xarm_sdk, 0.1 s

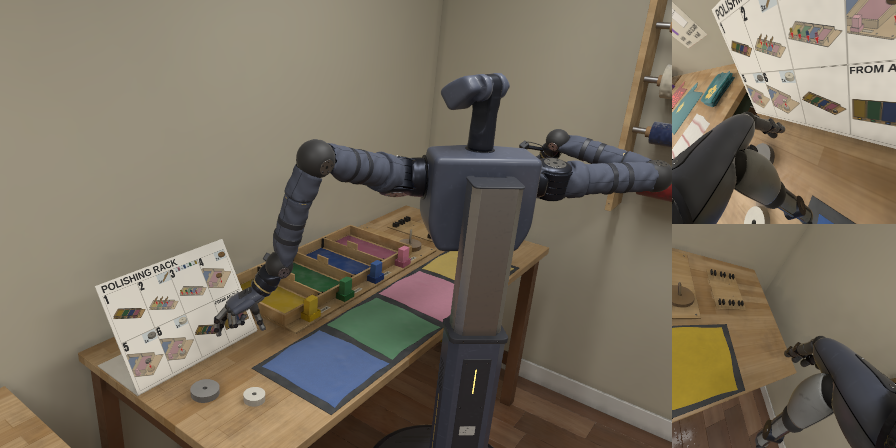R 419 -321 357, 0 0 -100, 100 0 0, 96, tips 15 -12 123, 21 106 124, 4 106 125, -13 107 122, -28 104 102. L -113 653 114, 1 0 -100, 14 -99 0, 96, tips 15 12 123, 23 -105 125, 6 -106 126, -10 -41 66, -22 -40 59. Base. Camera -1539 505 1009, 92 -7 -38, -6 -100 4
right.set_servo_cartesian([419.4, -320.7, 357.4, -179.9, 0.0, 90.0])
right.set_gripper_position(850)
right.move_thumb(15.0, -12.0, 123.1)
right.move_index(21.1, 105.7, 124.2)
right.move_middle(4.0, 106.2, 125.3)
right.move_ring(-12.5, 106.7, 121.6)
right.move_little(-28.2, 104.4, 102.2)
left.set_servo_cartesian([-112.6, 652.9, 113.5, 179.9, -0.6, 8.0])
left.set_gripper_position(850)
left.move_thumb(15.3, 12.4, 123.0)
left.move_index(23.4, -104.5, 124.7)
left.move_middle(6.1, -105.9, 125.7)
left.move_ring(-9.7, -40.6, 66.2)
left.move_little(-21.7, -39.5, 59.4)
base.move(0.0, 0.0, 0.0)

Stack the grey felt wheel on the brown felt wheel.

right.set_servo_cartesian([419.7, -320.6, 357.7, -180.0, 0.0, 90.0])
right.move_thumb(14.9, -11.9, 123.1)
left.set_servo_cartesian([-158.9, 680.1, 103.4, 180.4, -0.3, 12.5])
left.move_thumb(15.2, 12.3, 122.8)
left.move_index(23.9, -107.0, 124.4)
left.move_middle(6.0, -105.6, 126.0)
left.move_ring(-9.7, -40.7, 66.3)
left.move_little(-21.6, -39.5, 59.5)
base.move(0.2, 0.0, 0.0)
